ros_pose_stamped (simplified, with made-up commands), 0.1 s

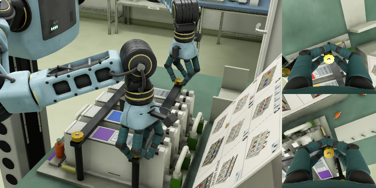R 518 -333 153, 8 -3 -100, -34 -94 0, 0, tips 19 -8 126, 19 1 124, -19 19 130, -19 -19 130. L 509 70 154, 3 8 -100, 93 -37 0, 0, tips 19 8 126, 19 -2 124, -19 -19 130, -19 19 130. Base. Camera 710 -896 636, -29 82 -49, 94 35 3
right_pose: {position: {x: 0.5184, y: -0.3330, z: 0.1534}, orientation: {x: 0.984, y: -0.175, z: 0.041, w: 0.006}}
right_gripper: {position: 0.0000}
right_thumb: {thumb_x: 0.0186, thumb_y: -0.0082, thumb_z: 0.1263}
right_index: {index_x: 0.0186, index_y: 0.0014, index_z: 0.1239}
right_middle: {middle_x: -0.0186, middle_y: 0.0190, middle_z: 0.1303}
right_ring: {ring_x: -0.0186, ring_y: -0.0191, ring_z: 0.1304}
left_pose: {position: {x: 0.5092, y: 0.0696, z: 0.1538}, orientation: {x: -0.826, y: -0.562, z: -0.037, w: 0.025}}
left_gripper: {position: 0.0000}
left_thumb: {thumb_x: 0.0187, thumb_y: 0.0079, thumb_z: 0.1259}
left_index: {index_x: 0.0186, index_y: -0.0018, index_z: 0.1240}
left_middle: {middle_x: -0.0186, middle_y: -0.0191, middle_z: 0.1302}
left_ring: {ring_x: -0.0186, ring_y: 0.0192, ring_z: 0.1304}
base: {forward: 0.0000, left: 0.0000, turn_left: 0.000}

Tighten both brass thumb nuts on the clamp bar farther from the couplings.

right_pose: {position: {x: 0.5165, y: -0.3351, z: 0.1544}, orientation: {x: 0.966, y: -0.255, z: 0.040, w: 0.009}}
right_gripper: {position: 0.0005}
right_thumb: {thumb_x: 0.0186, thumb_y: 0.0086, thumb_z: 0.1169}
right_index: {index_x: 0.0186, index_y: -0.0207, index_z: 0.1069}
right_middle: {middle_x: -0.0186, middle_y: -0.0226, middle_z: 0.1024}
right_ring: {ring_x: -0.0186, ring_y: 0.0221, ring_z: 0.1026}
left_pose: {position: {x: 0.5117, y: 0.0676, z: 0.1542}, orientation: {x: -0.868, y: -0.496, z: -0.035, w: 0.022}}
left_thumb: {thumb_x: 0.0187, thumb_y: -0.0079, thumb_z: 0.1168}
left_index: {index_x: 0.0186, index_y: 0.0203, index_z: 0.1072}
left_middle: {middle_x: -0.0186, middle_y: 0.0215, middle_z: 0.1033}
left_ring: {ring_x: -0.0186, ring_y: -0.0220, ring_z: 0.1027}
